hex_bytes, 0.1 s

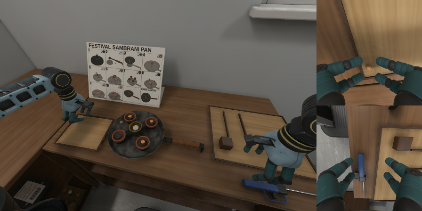R 300 388 142, 0 100 0, 17 0 99, 66, tips 19 -41 132, 19 41 131, -19 41 131, -19 -41 131. L -361 466 385, 0 100 0, -38 0 -93, 22, tips 19 19 109, 19 -19 109, -19 -19 109, -19 19 109. Base. Head 12 45. Camera 493, 0 71 71, 100 0 0

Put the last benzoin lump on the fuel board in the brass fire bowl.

8008008008008008006938008008008008008008008008008008008007FE804818800800800CDF800800800800800800800800800800800800800800800800800
